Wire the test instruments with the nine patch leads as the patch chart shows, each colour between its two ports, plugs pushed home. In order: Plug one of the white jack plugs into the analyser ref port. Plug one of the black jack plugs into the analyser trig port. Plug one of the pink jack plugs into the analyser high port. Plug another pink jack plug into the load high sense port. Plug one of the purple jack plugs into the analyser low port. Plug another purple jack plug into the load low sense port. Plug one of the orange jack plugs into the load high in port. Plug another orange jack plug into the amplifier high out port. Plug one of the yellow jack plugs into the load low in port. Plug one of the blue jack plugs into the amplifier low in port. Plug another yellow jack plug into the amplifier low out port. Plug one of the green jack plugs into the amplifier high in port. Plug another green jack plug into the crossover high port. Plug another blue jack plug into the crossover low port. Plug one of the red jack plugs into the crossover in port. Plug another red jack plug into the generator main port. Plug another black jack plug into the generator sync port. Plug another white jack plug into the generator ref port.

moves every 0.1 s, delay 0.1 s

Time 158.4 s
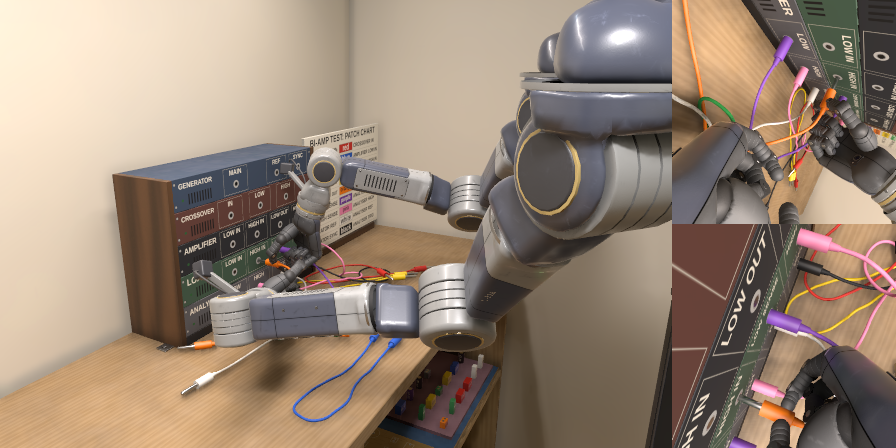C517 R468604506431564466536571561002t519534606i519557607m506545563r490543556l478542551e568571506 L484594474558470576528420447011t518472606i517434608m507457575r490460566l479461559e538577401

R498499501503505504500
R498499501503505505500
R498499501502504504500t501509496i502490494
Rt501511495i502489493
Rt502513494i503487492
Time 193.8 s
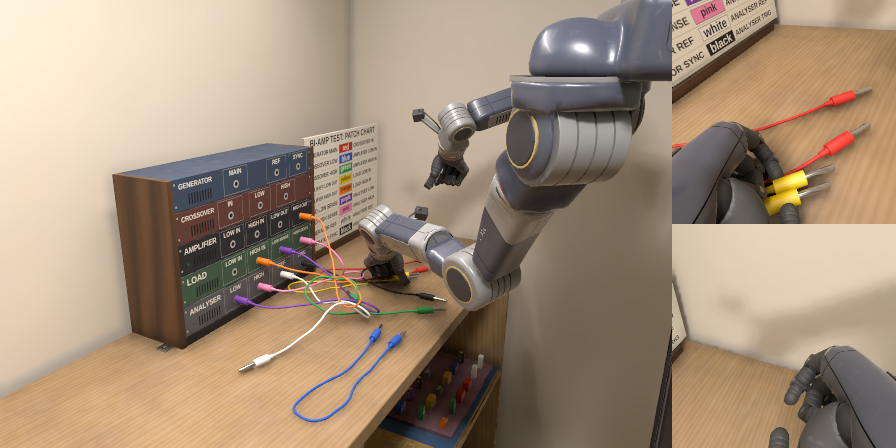C517 R562580583465590525558500581012t517528607i517566608m507544574r490541566l479539559e637511556 L538627544542590514531500405011t518472607i518436607m507456565r491460558l479459552e556582441

Lr499499499
Lm500499499
Lr500499499
Lr500498499
hold
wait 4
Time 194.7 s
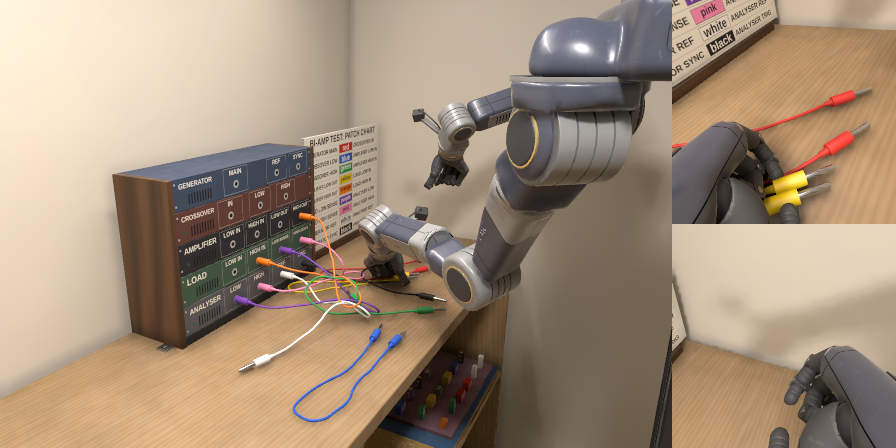C517 R562580583465590525558500581012t517528607i517566608m507544574r490541566l479539559e637511556 L538627544542590514531500405012t518472607i518436607m507455563r490457556l478458551e556582441

hold
hold
hold
hold
hold
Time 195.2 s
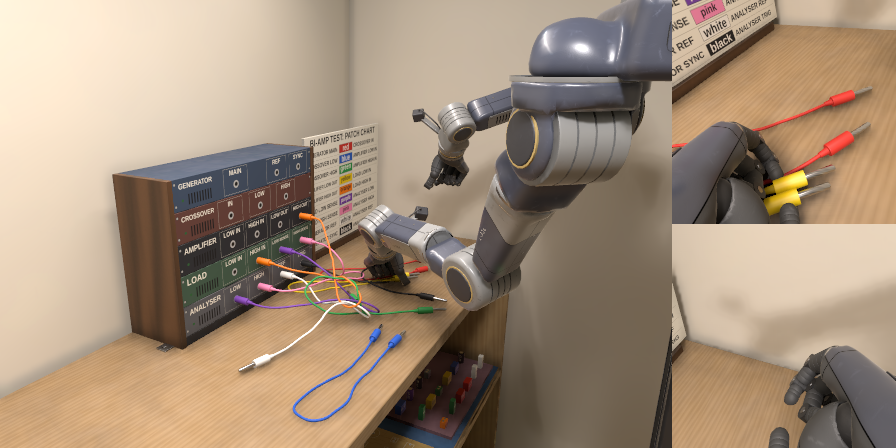C517 R562580583465590525558500581012t517528607i517566608m507544574r490541566l479539559e637511556 L538627544542590514531500405012t518472607i518436607m507455563r490457556l478458551e556582441

hold
hold
hold
hold
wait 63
L500499499500500500500
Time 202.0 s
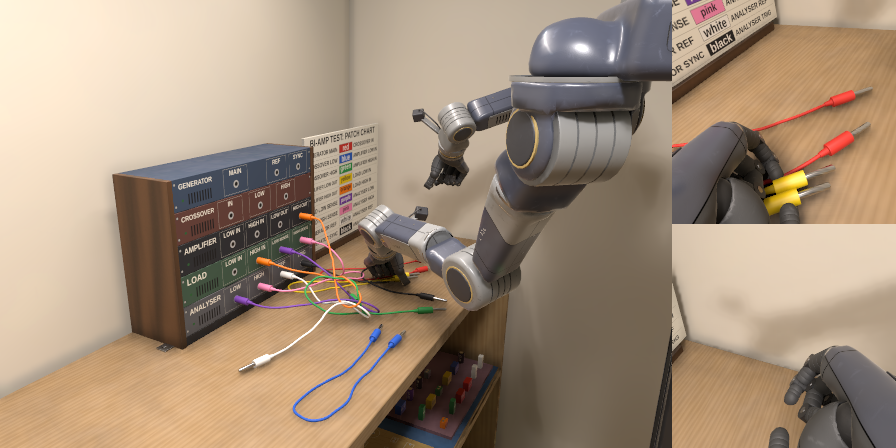C517 R562580583465590525558500581012t517528607i517566608m507544574r490541566l479539559e637511556 L538627544542590514531500405012t518472607i518436607m507455563r490457556l478458551e556582441

hold
Li503516492
Lt501480491
hold
hold
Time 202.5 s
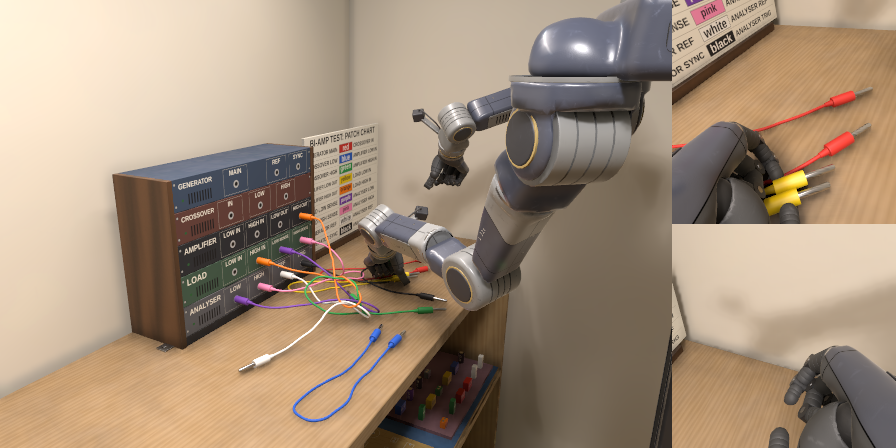C517 R562580583465590525558500581012t517528607i517566608m507544574r490541566l479539559e637511556 L538627544542590514531500405012t518472607i518436607m507455563r490457556l478458551e556582441

L500499499
hold
hold
hold
hold
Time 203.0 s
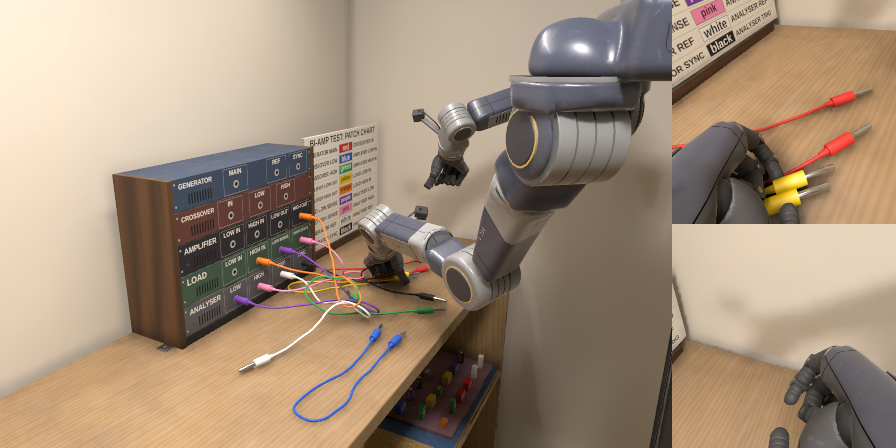C517 R562580583465590525558500581012t517528607i517566608m507544574r490541566l479539559e637511556 L538627544542590514531500405012t518472607i518436607m507455563r490457556l478458551e556582441

hold
hold
L501500498t502483492i503515493m500500501
L501502498t500491496i501507497m500501505r500502504l500500502
Lt500501500i500498500m500501509r500503508l501503505
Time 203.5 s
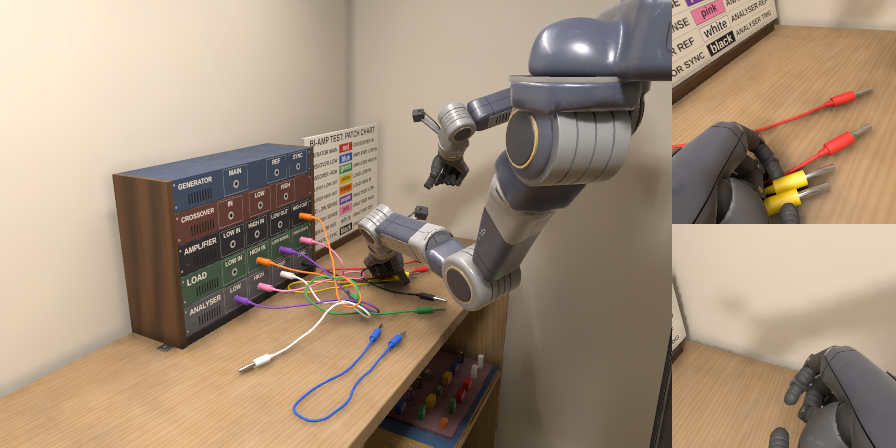C517 R562580583465590525558500581012t517528607i517566608m507544574r490541566l479539559e637511556 L538627544542590514531501405012t518472607i518436607m507455563r490457556l478458551e556582441

L501502498499500500500t499505499i499494500m499499508r500502506l501502504
Li499493501m499500506l500501503
Lt499505499i499493501m500500504r500500502l500500502
Lt500502500i499494502m500500501r500500502
Lt500500501i499494502m500500501r500500502l500500502
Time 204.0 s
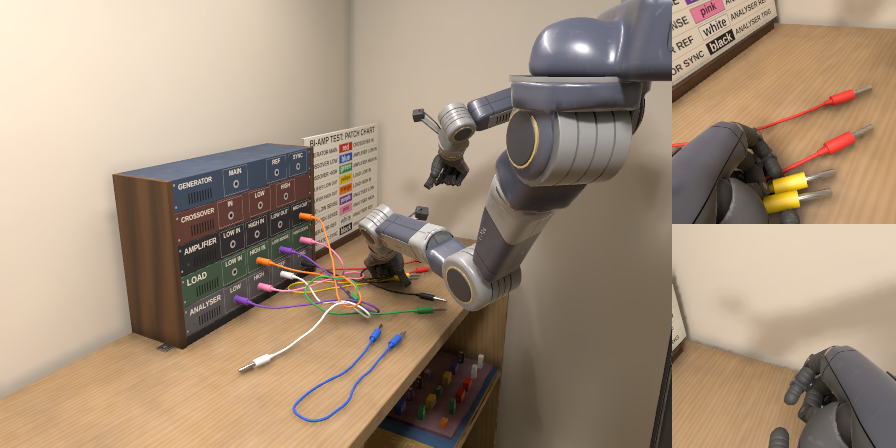C517 R562580583465590525558500581012t517528607i517566608m507544574r490541566l479539559e637511556 L539627544542590514531500405018t517477606i518432606m506456573r490460563l478460556e556582441

Lt500499500r500500502l500500502
L500500499t500499500i498495503r500500502
L500496499
L501492499r500500501
L500490497500501500500l501501501
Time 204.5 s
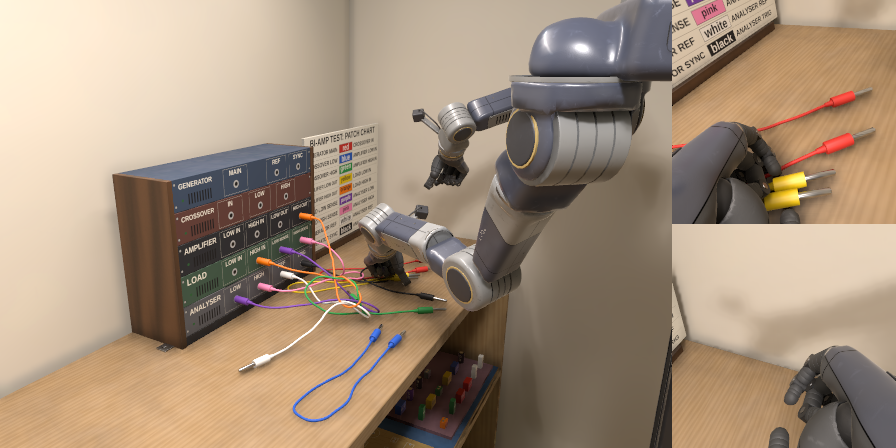C517 R562580583465590525558500581012t517528607i517566608m507544574r490541566l479539559e637511555 L538626544542590514531500405021t517477606i516427609m506456574r490460566l478460559e556582441

L498491494500503500500i500501499
L496495491500504500500t501495500i501506499
L496499489i501506499r500500499
L497502490t500497500i501506499
L499505494i501504500
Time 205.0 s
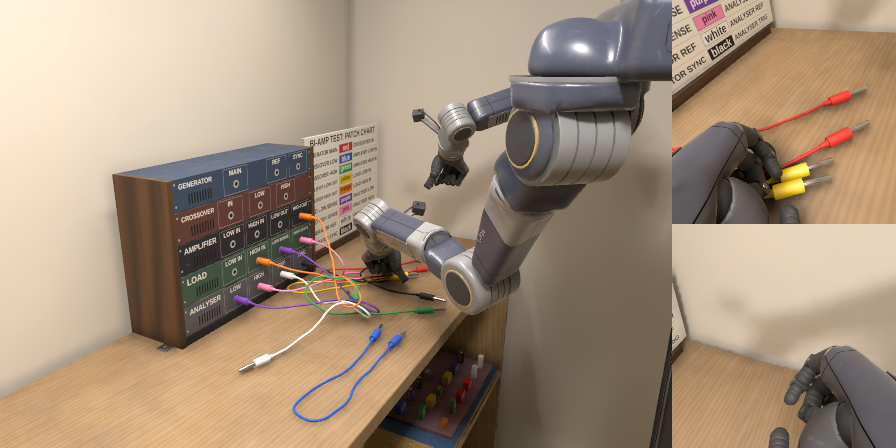C517 R562580583465590525558500581012t517528607i517566608m507544574r490541566l479539559e637511555 L537624541542590512527500404015t518474606i517430608m506456574r490460567l479461560e556583439

L501506496i500503500
L502506492i499500500
L503507489t500499499i500503500m500500499l500500499
L504507487t501495498i501506499m500500497r500500497l500500498
L503507490t501493497i501507499m500500497l501500497
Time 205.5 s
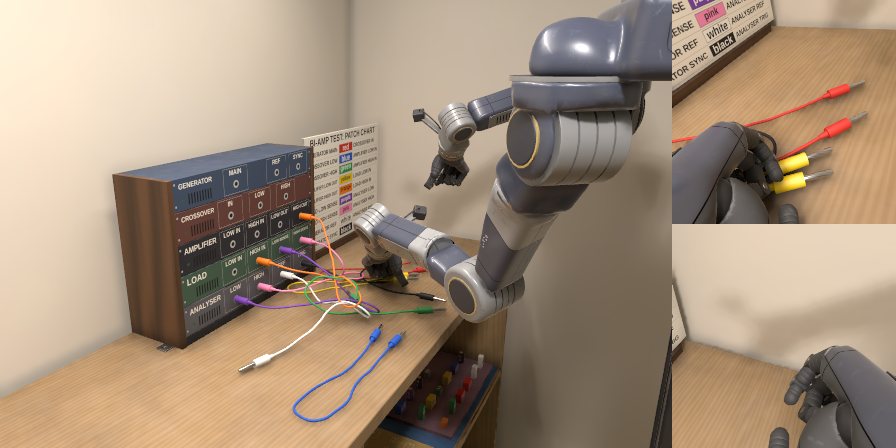C517 R562580583465590525558500581012t517528607i517566608m507544574r490541566l479539559e637511556 L537625537542590513528501404011t517472606i518437605m506456574r490460566l479461559e556585437

L502508497t500500501i499496503m500500501r500500501l500500501
L502509500i498492505r500500502
L502510499i497489507l500500501
L502511497t500496500i499499505m500500501l500500501
Lt500495500i499500504
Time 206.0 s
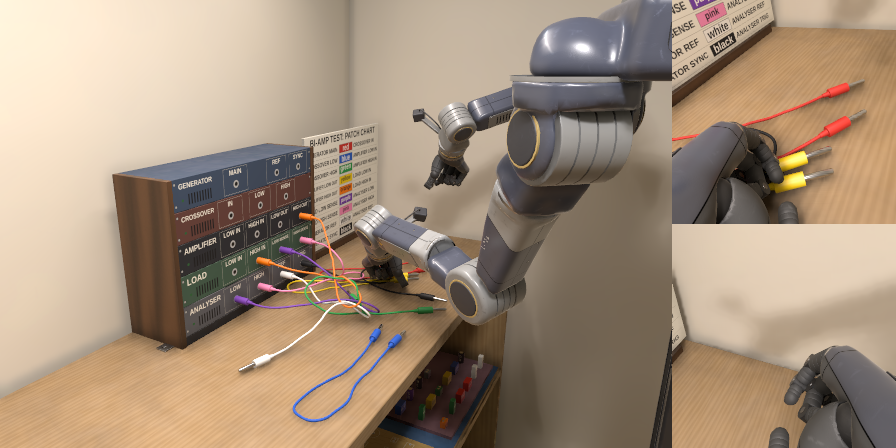C517 R562580583465590525558500581012t517528607i517566608m507544574r490541566l479539559e637511556 L537625537542590514528502404009t517471606i519438604m506456574r490460566l479461559e557585436

Li499501504
Lt500497500i499500504
Li499500504
L503511495t500498500i499500505
Lt500497500
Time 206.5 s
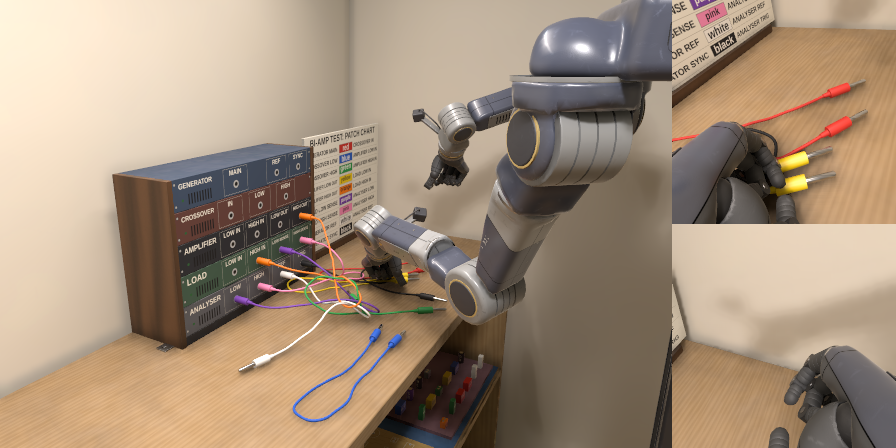C517 R562580583465590525558500581012t517528607i517566608m507544574r490541566l479539559e637511556 L537625538542590514528502404000t517465606i519444603m506456574r490460566l479461560e556585436

Lt500497500i499499505
Lt500497500i499499505
Lt500496500i499499506
Lt500496500
Lt500495499i499498506
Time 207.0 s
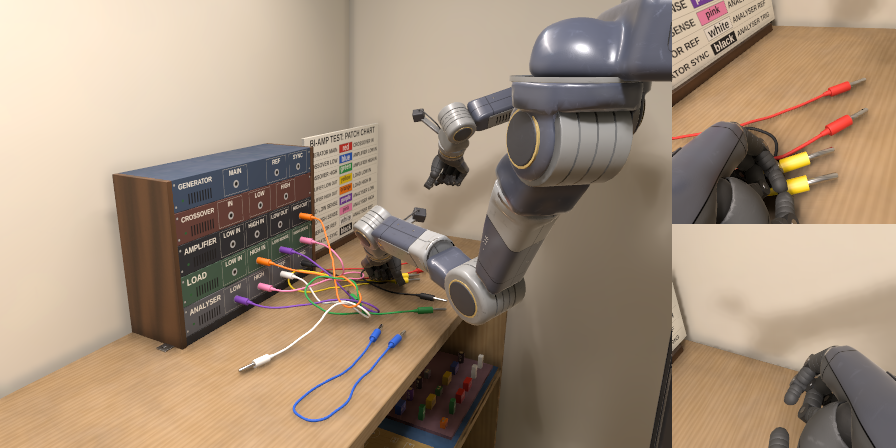C517 R562580583465590525558500581012t517528607i517566608m507544574r490541566l479539559e637511556 L537626537542590514528501404000t517462607i520450602m506456574r490460566l479461560e556585436

Li499499506
Li499499505
Lt501497498i499495505
Lt501494497i499497504m500500499r500500499l500499498
Lm500500497r500500497l501500497
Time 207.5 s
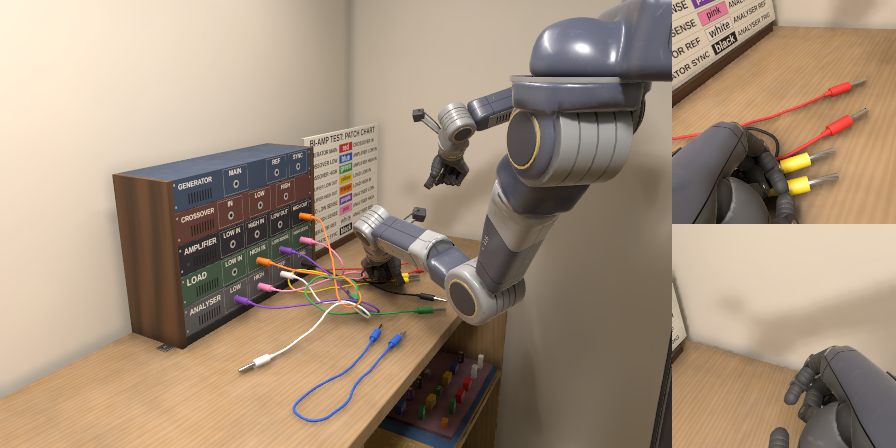C517 R562580583465590525558500581012t517528607i517566608m507544574r490541566l479539559e637511556 L537626537542590514528501404000t517462608i520450603m506456574r490460566l479461560e556585436

Lt500495497i499497504l501500497
L504509497m500500497r500500497l500500498
L504506496m500500497r500499498l500499498
L504502498t501496498i499496505m500500498l500499499
L503498500t500502499i498492505m500500501r500500501l500500501
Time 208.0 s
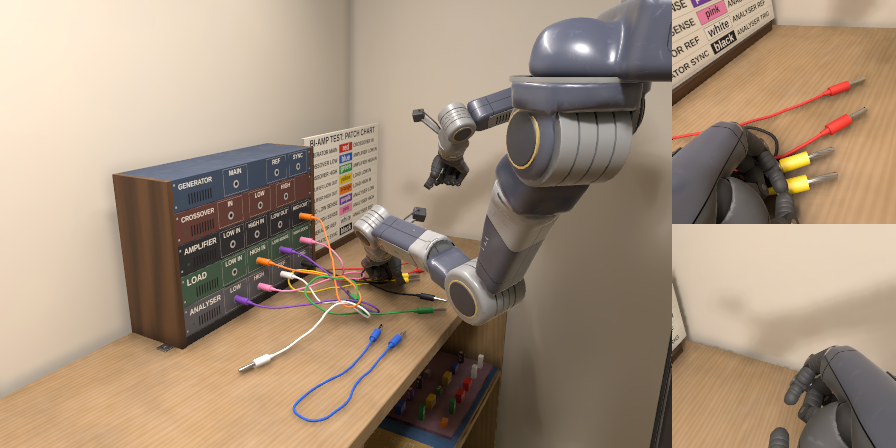C517 R562580583465590525558500581012t517528607i517566608m507544574r490541566l479539559e637511556 L537625537542590513528501404000t517462607i520449603m506456570r490460562l479460556e556585436

L502496503t500508499i498487504m500501503r500501503l500501503
L500496504t500511501i498487503m500501504r500500504
L499497504i498490501m500500502r500500502
L499498502t500504500i499494500m500499502r500500502l500500501
L500499501i500499500
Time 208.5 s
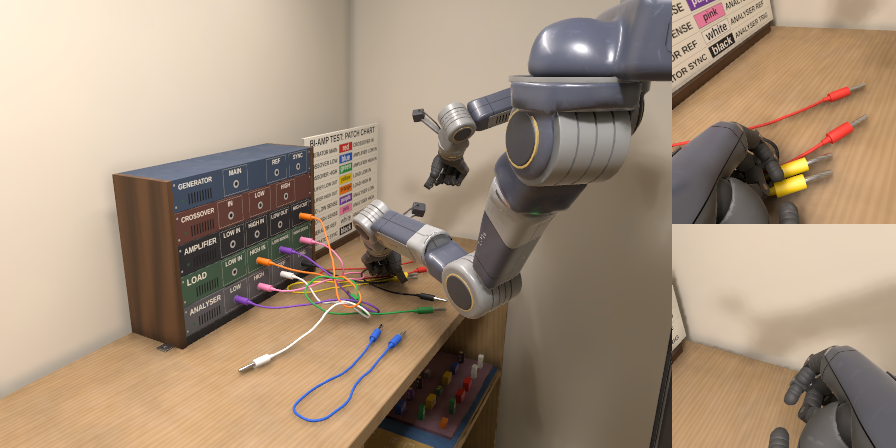C517 R562580583465590525558500581012t517528607i517566608m507544574r490541566l479539559e637511555 L537624539542590512527500404011t517471608i517434608m506457573r490460565l478461559e556584438

hold
Li500502500
hold
hold
L505499499499501503500
L511498500498502507500
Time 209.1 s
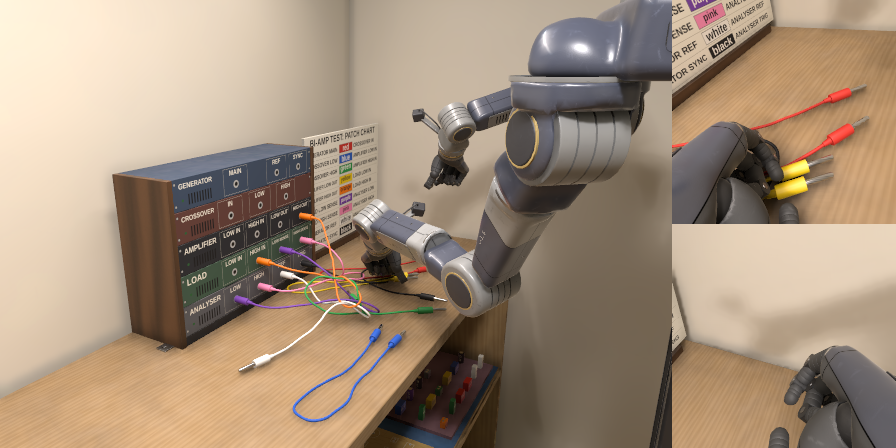C517 R562580583465590525558500581012t517528607i517566608m507544574r490541566l479539559e637511555 L537624539542590512527500404012t517472607i517434608m506456574r490460566l478461559e556583439

L517497502498503511500
L520496502497504513500
L519499502497504511500
L514502501498503509500
L508507500
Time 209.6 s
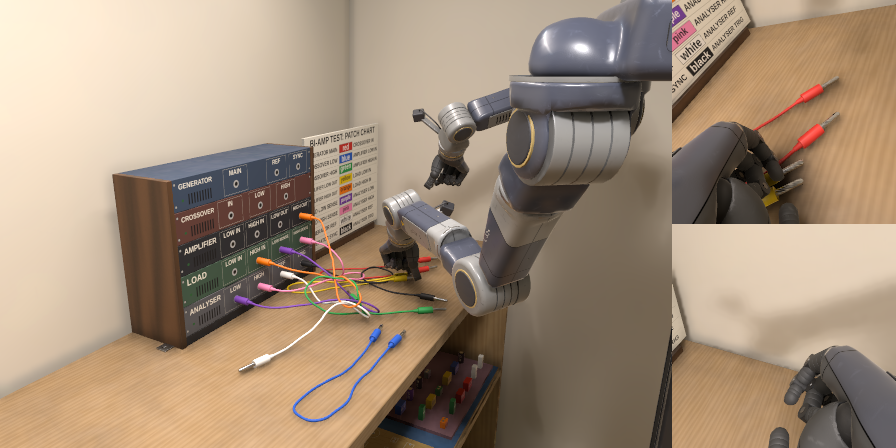C517 R562580583465590525558500581012t517528607i517566608m507544574r490541566l479539559e637511555 L545623541525597505522500402012t517472607i517434608m506456574r490460566l478461559e559584439

L503510499
L501507497
hold
L501502496
L501503496
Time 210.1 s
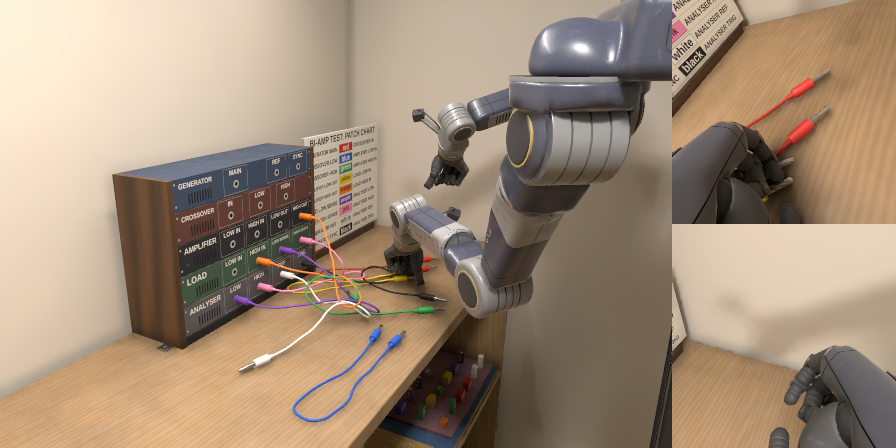C517 R562580583465590525558500581012t517528607i517566608m507544574r490541566l479539559e637511556 L546626541521598504521500402012t517472607i517435608m506456574r490460566l478461559e560584438

L500504497
L500505497
L500506497499500500500
hold
L500505498t500495500i500503501
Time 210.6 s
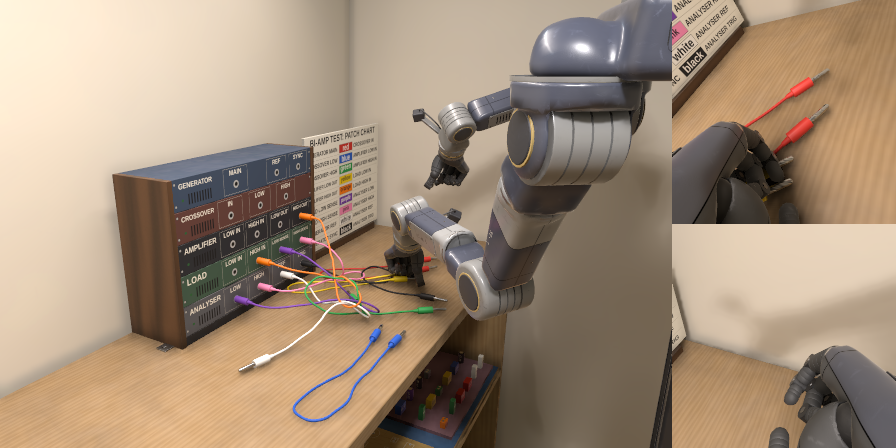C517 R562580583465590525558500581012t517528607i517566608m507544574r490541566l479539559e637511556 L547627540521598505521501402011t517472607i518436607m506456574r490460566l478461559e560585437

hold
Li500503501
Lt500498500i500504501
Lt500498500
Lt500498500i500504501
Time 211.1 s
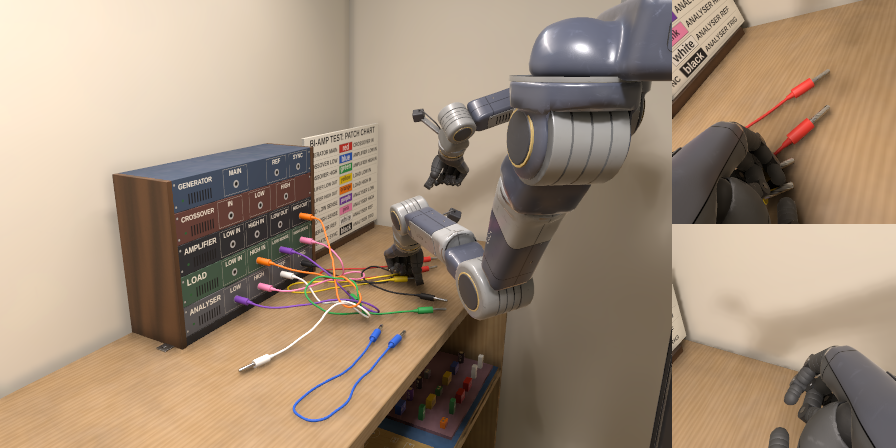C517 R562580583465590525558500581012t517528607i517566608m507544574r490541566l479539559e637511556 L546627541521598506521501402004t517467607i518440607m506456574r490460566l478461559e560585437

Lt500497500i500504501
hold
Lt500497499i500504500
Li500504500
Lt500497500i500504501
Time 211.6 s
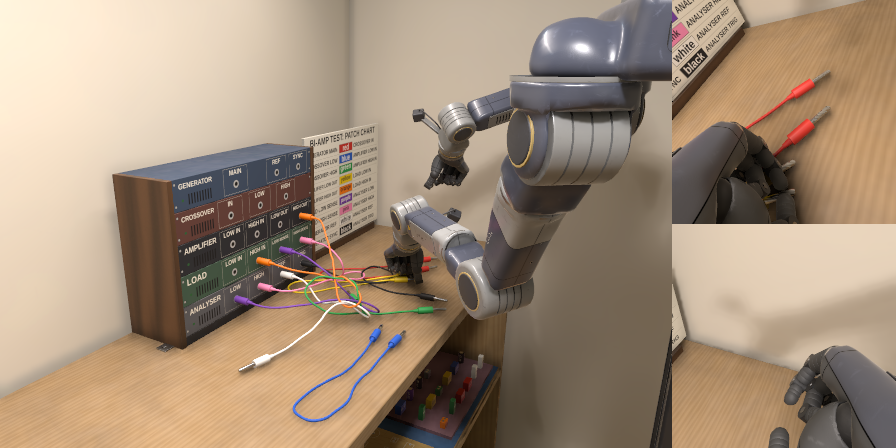C517 R562580583465590525558500581012t517528607i517566608m507544574r490541566l479539559e637511556 L546626541521598506521501402000t517463606i519445607m506456574r490460566l478461559e560585437

Lt500502499i500499500
Lt501494496i501504497m500500499r500500498l501500499
Lt502488492i502510493m500500497r500500497l501499497
Lt502484490i503514491
Lt502486491i502512493m500500497r500500497l501500497
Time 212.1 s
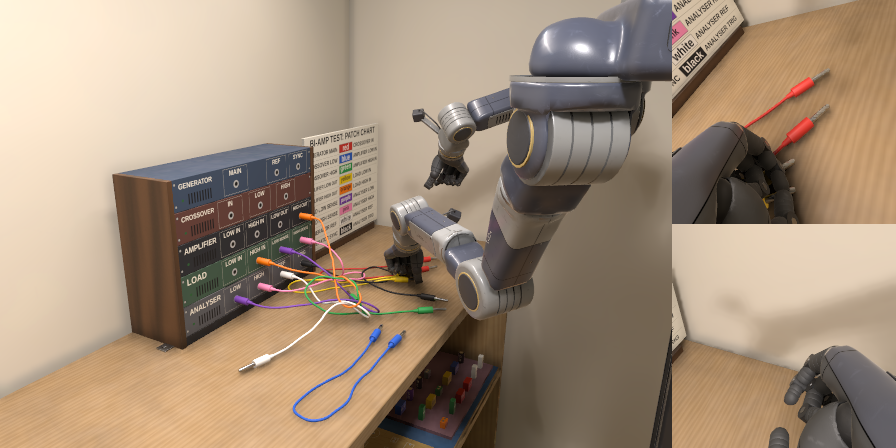C517 R562580583465590525558500581012t517528607i517566608m507544574r490541566l479539559e637511556 L546627540521598505521501402000t518460604i520449604m506456572r490460564l479461557e560585437

Lt501489495i501510496m500500497r500500497l500500498
Lt501492497i501507498m500500497l500500498
Lt501494498i501505499m500500497r500500497l500499498
Lt500497499i500503500r499499498
Lt500498500i500501501r499498500l500499500
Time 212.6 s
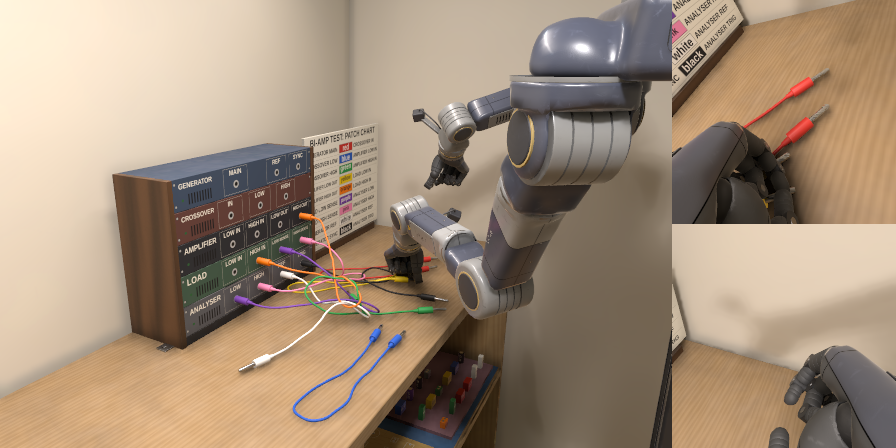C517 R562580583465590525558500581012t517528607i517566608m507544574r490541566l479539559e637511556 L546627540521598505521500402000t518460605i520450605m507456568r491460560l479460554e560585437

L500499499500500500500m500500502l500500502
Lr500500502
L500500499t501496499i500502500
Li500503499
L500499499t501495498i501504499
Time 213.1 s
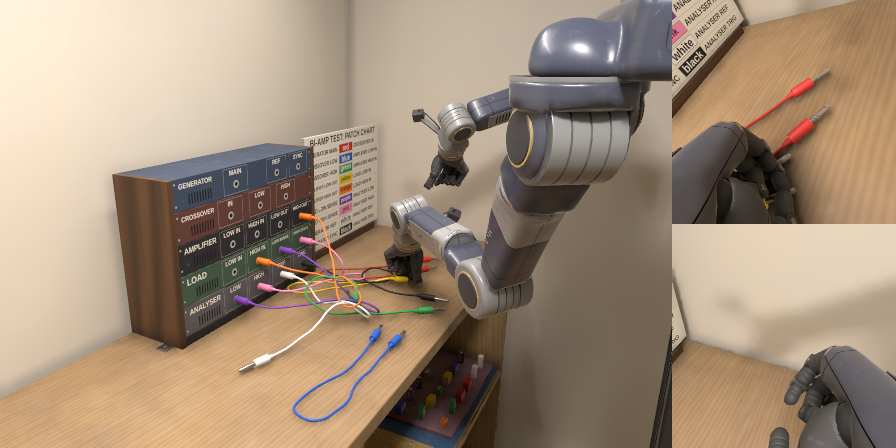C517 R562580583465590525558500581012t517528607i517566608m507544574r490541566l479539559e637511556 L546626541521598505521500402000t517461606i520450606m507456569r490459561l478460555e560585437

hold
hold
Lt501495498i500504498
Lt500496498i499502498
Lt501498498i500501499
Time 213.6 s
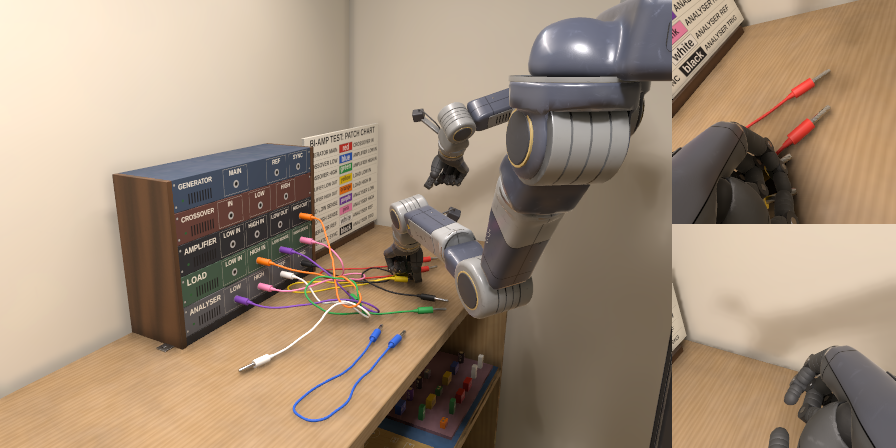C517 R562580583465590525558500581012t517528607i517566608m507544574r490541566l479539559e637511555 L546626541521598505521500402000t517460606i520450607m507456569r490459562l478460555e560584438

Lt500503499i499494500m500500502r500500502l500500502
Lt500509500i498488501r500501503
Lt500510502i499487501m500500505r500501503
Li498489501m500501503r500500502l500500502
L501499498t500503500i499496500m500500503r500500502
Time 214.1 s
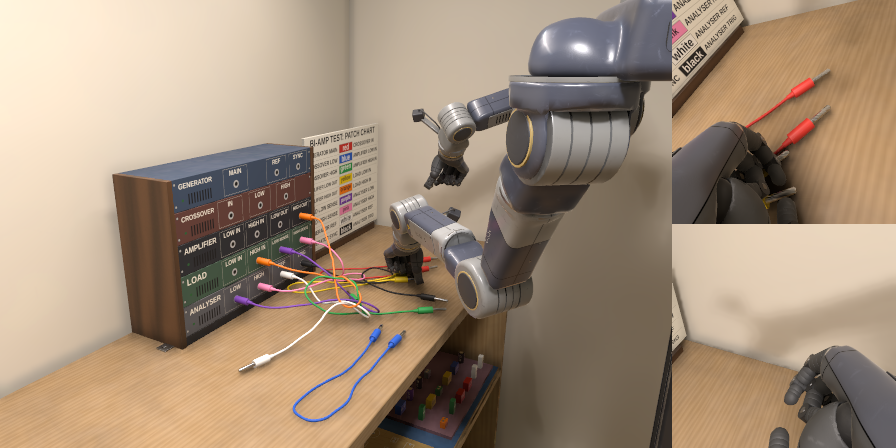C517 R562580583465590525558500581012t517528607i517566608m507544574r490541566l479539559e637511555 L546626541521598505521500402007t517469606i519438607m507456573r490460565l478460557e560584438

L501501498
L501505497r500500501l501501501
L500506497499500500500
Li500500501
Lt500499501
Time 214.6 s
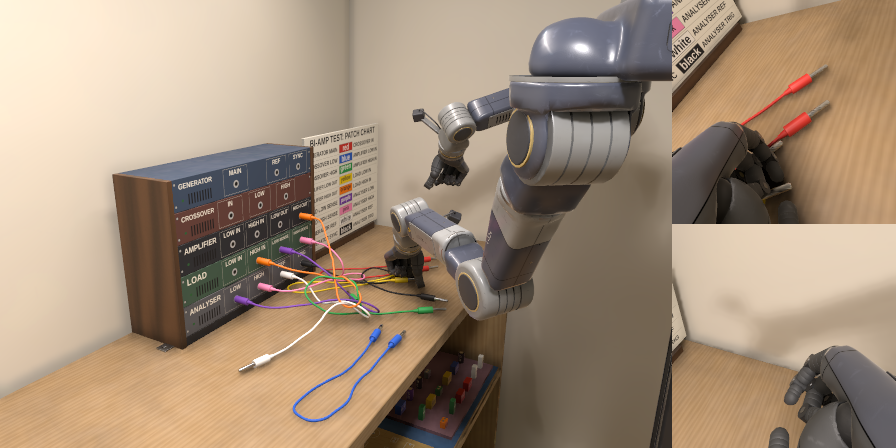C517 R562580583465590525558500581012t517528607i517566608m507544574r490541566l479539559e637511556 L547628540521598504521500402010t517470606i518435607m507456574r490460566l479461560e560585437

Lt500498499i500502499r500500499
Lt501491497i502508496m500500497r500500498l500500498
Lt502485494i503514493r500500497
L500501498t502484493i503514493m500500497r500500497l501500497
Lt501489495i501510496m500500497r500500497
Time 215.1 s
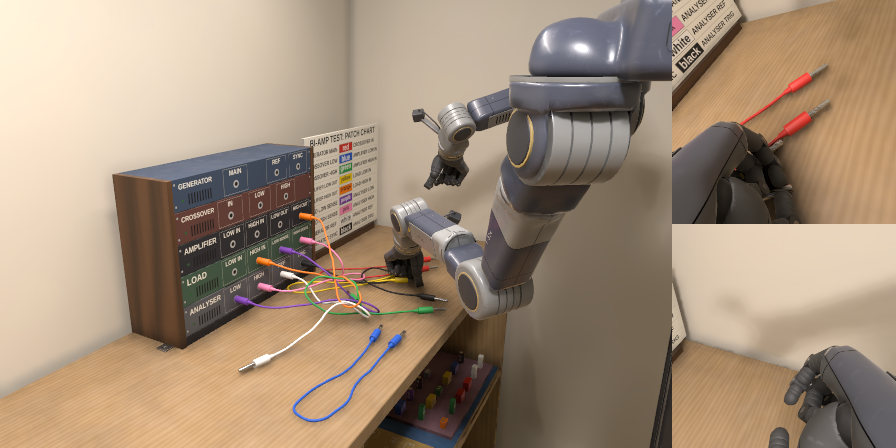C517 R562580583465590525558500581012t517528607i517566608m507544574r490541566l479539559e637511556 L547628540521598504521500402000t519461603i520444604m507457571r490460564l479461558e560585437

Lt500491496m500500497r500500497l501499498
Lt500495497i500507497m500500497r500500497l500500498
Lt500499499i501503499m500500497r500500497l500500498
Lm500500497r500500497l500500498
Lt500495499i501505499m500500497r500499497l500499498
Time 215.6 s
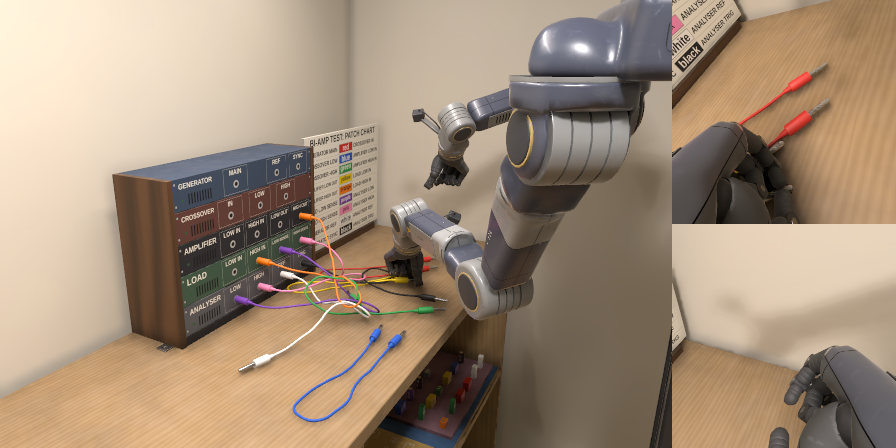C517 R562580583465590525558500581012t517528607i517566608m507544574r490541566l479539559e637511556 L547628540521598504521499402000t518461604i519444605m507456567r490461560l479460554e560585437

Lm500500497l500499498
L502499499m500499498l500499498
L508496499t501493497i501507497m500499498r499499499
L516493499501501500500t501491495i501509495m500499499l500499499
L521494498501502500500t501495497i501506497r500499499
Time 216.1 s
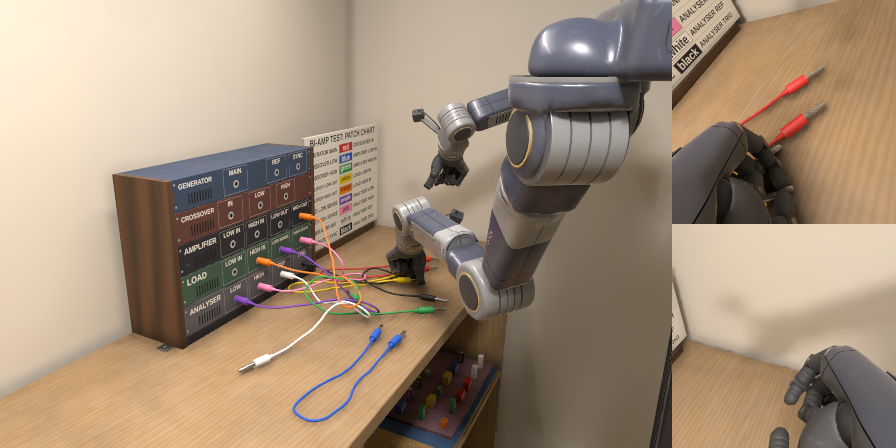C517 R562580583465590525558500581012t517528607i517566608m507544574r490541566l479539559e637511555 L548628540521598504521499402000t518461605i519444607m507456563r490459557l478459552e561585437

L523497497r500498499
L518500498500501500500
L513503500t500496498i500504497
Lt500499499i500501499r500501500
L502500499t500501500i500499500
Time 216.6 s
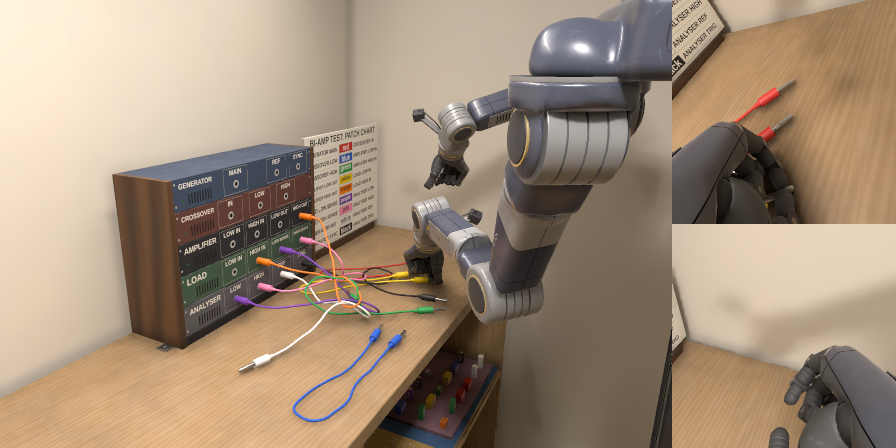C517 R562580583465590525558500581012t517528607i517566608m507544574r490541566l479539559e637511555 L558627540521598504518500402000t518461605i519444607m507455563r490457556l478458551e564586435

Lt500502500i500498500
Lt500504500i499497500
Lt500505501i499495500
L500499499t500508501i499493500m500501505r500502503l500502504
Li499494501m500501506r500501506l500501503
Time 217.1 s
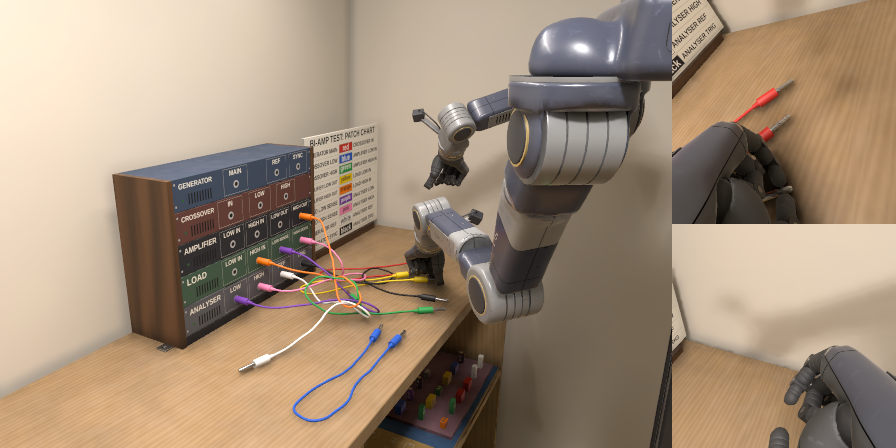C517 R562580583465590525558500581012t517528607i517566608m507544574r490541566l479539559e637511556 L558627540521598504518500402003t518465605i518440607m507455563r490459556l478458551e564586435

Lt499505501m500500507l501502506
Lm500500506r500500503
L500498499i500499500m500500505r500500502l501501504
L496491498r500500502l500500502
L491485497501500499500r500500502l500500502
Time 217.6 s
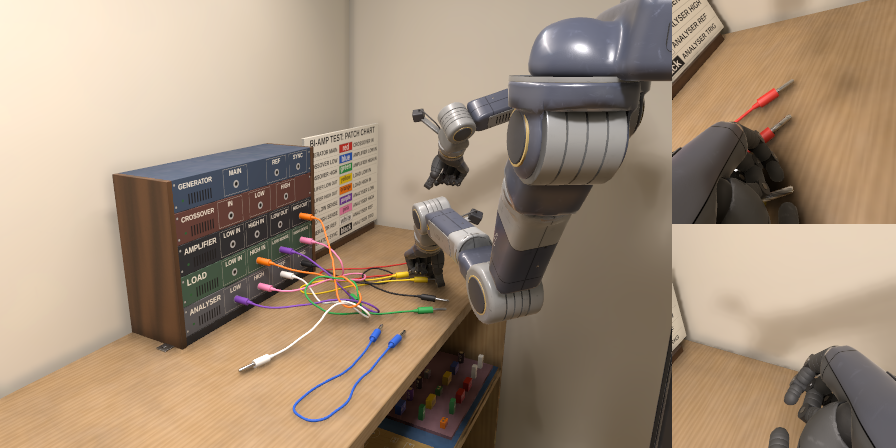C517 R562580583465590525558500581012t517528607i517566608m507544574r490541566l479539559e637511556 L558627540521598504518500402011t517471607i517435608m507456572r490460563l479461558e564586435

L484487496501500494500r500500502
L477492494502500489500r500500502
L475495494502500488500
L477496494502500489500m500500501
L482496496502500491500
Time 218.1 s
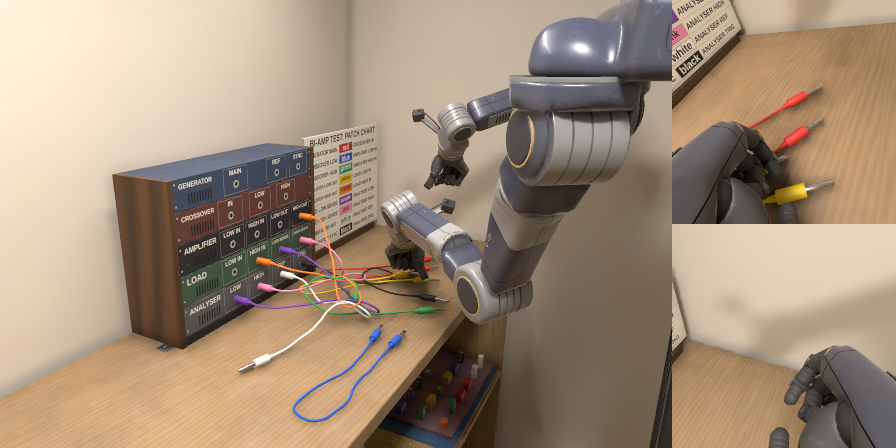C517 R562580583465590525558500581012t517528607i517566608m507544574r490541566l479539559e637511556 L548621538536593507518500402011t517472607i518434608m507456574r490460566l479461560e560586436

L488498497501500493500
L495499497
L499498498501500499500
hold
hold
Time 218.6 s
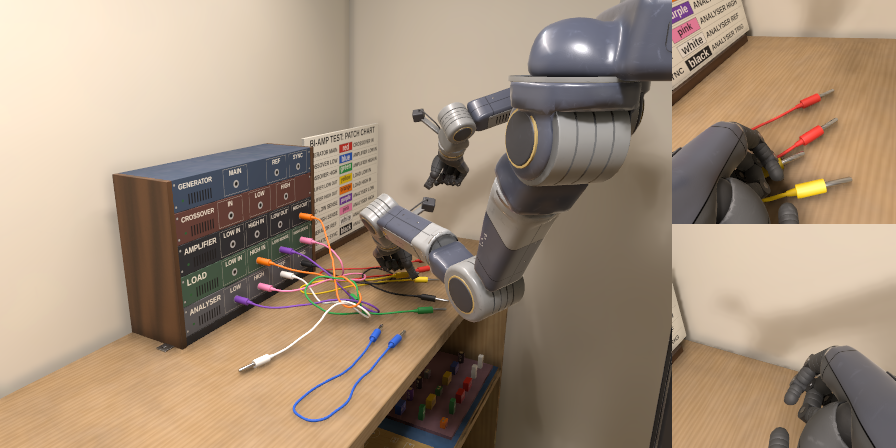C517 R562580583465590525558500581012t517528607i517566608m507544574r490541566l479539559e637511555 L544621537544590508518500402011t517472607i518434608m507456574r490460566l479461560e557585437

L503501501499502503500
L506503502499504507500
L509503503499506510500
L510505504499507511500
L509507503499506509500
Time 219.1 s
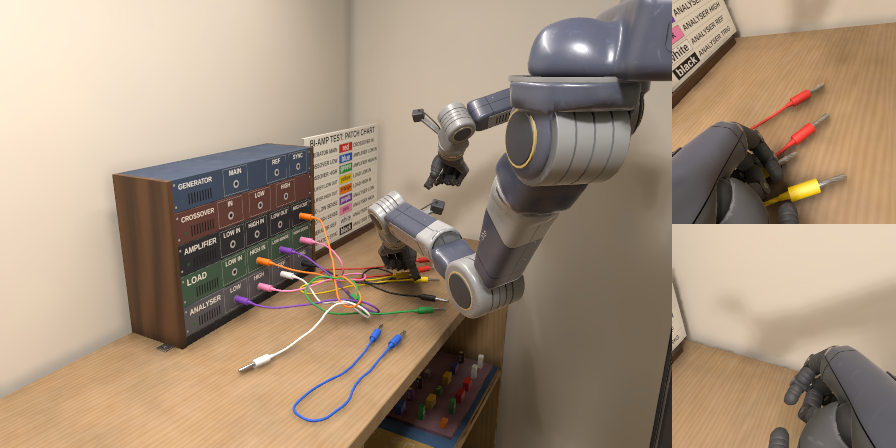C517 R562580583465590525558500581012t517528607i517566608m507544574r490541566l479539559e637511555 L545622538536593505513500401011t517472607i518434608m507456574r490460566l479461560e557584438

L506510501499505506500
L503511500
L501510499500500501500
L500506499
hold
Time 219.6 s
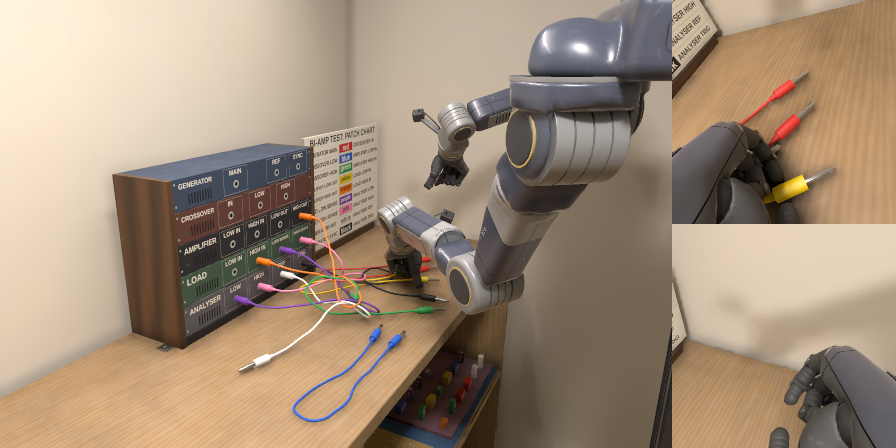C517 R562580583465590525558500581012t517528607i517566608m507544574r490541566l479539559e637511555 L548627540526596501506500400011t517472607i518434608m507456574r490460566l479461560e557583439

Lm499500500
Lt500496500i500504501
Lt500495500
Li500505500
Li501506500
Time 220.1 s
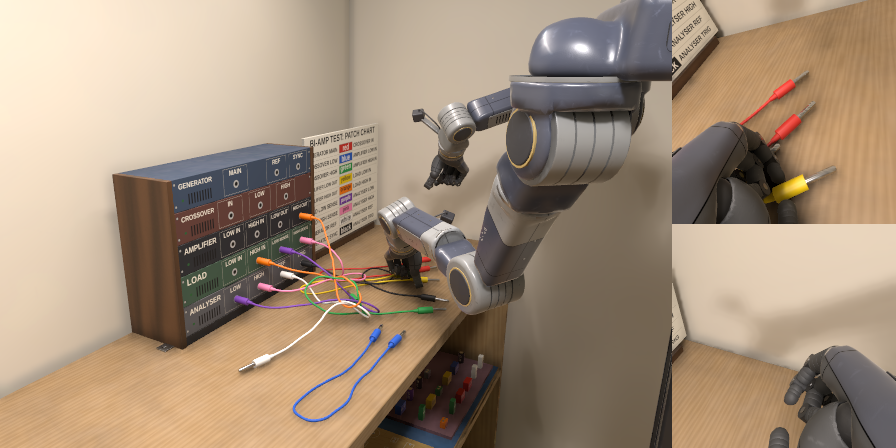C517 R562580583465590525558500581012t517528607i517566608m507544574r490541566l479539559e637511556 L548628540526597502506500400006t517468607i518437608m506457574r490460566l479461560e557583439

Li501506500
Lt500498500i501506500
Lt501499498i501503497
Lt501492495i501509494m500500498r500500498l500500498
Lt502485491i503514490m501500497r500500497l501500497
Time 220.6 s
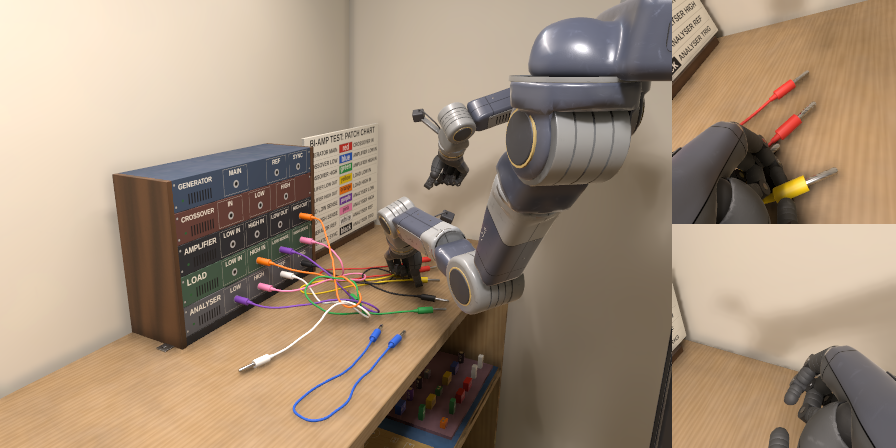C517 R562580583465590525558500581012t517528607i517566608m507544574r490541566l479539559e637511556 L548628540526597502506500400003t517467606i519442608m506457574r490460566l479461560e557583439

Lt502484491i503514491m501500497
Lt502485493i503514492m500500497r500500497l501499497
Lt501489496i502511495m500500497r500500497
Lt501489495i502512494m500500497l500500498
Lt502487494i503514493m500500497r500500497l500500498
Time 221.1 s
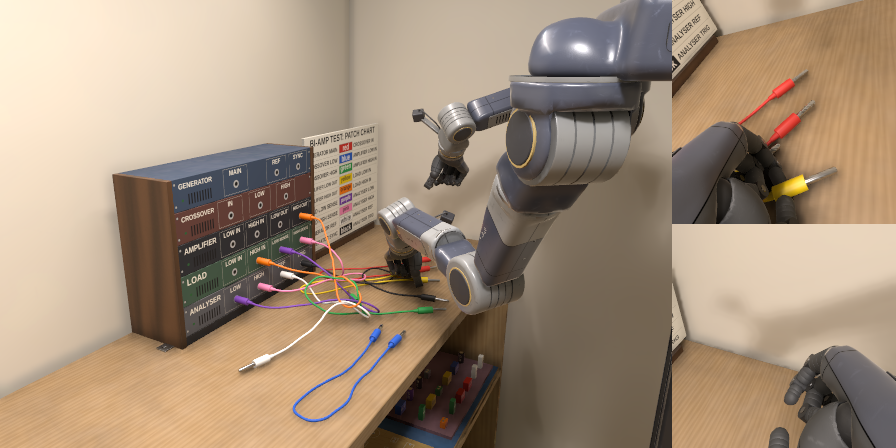C517 R562580583465590525558500581012t517528607i517566608m507544574r490541566l479539559e637511556 L548628540526597501506500400001t518465605i519443607m506457569r490460561l479460555e557583439

Lt502485492i502515491m500500497l500500498
Lt502487493i499514492m500500497r500499497l500499498
Lt503485492i503515491m500500497l500499498
L500499498t503484491i503516490m500499498
L500489498i502516490r499499499l500499499
